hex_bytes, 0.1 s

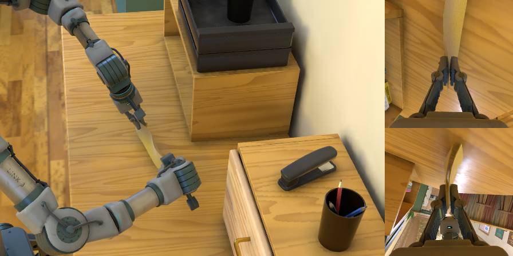R -17 1214 1214, -18 61 77, -83 32 -45, 3. L -105 1215 1391, 30 94 15, -83 34 -44, 3. Base. Camera 1287, 3 66 75, 100 -4 0

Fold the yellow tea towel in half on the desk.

7E27F18308678017A4F407CE7EB815880801818FFF800800800
